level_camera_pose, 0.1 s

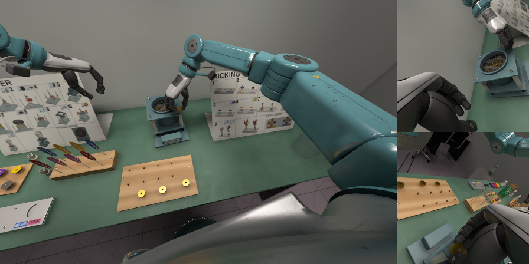R -79 377 406, 1 100 0, -82 1 -57, 17, tips 15 28 124, 21 60 125, 4 61 125. L -358 280 384, 0 100 0, -57 0 -82, 19, tips 15 -30 125, 21 -64 126, 4 -64 125. Base. Head -19 53. Camera 533, 0 80 61, 100 0 0
R480594351501600500418501443017t500500500i500500500m500500500 L411570346500600500443500418019t500500500i500500500m500500500 B500500500 E500500

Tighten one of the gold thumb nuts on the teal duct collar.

R480594352500600500406500466002t501514496i500490496m500495498 E501500
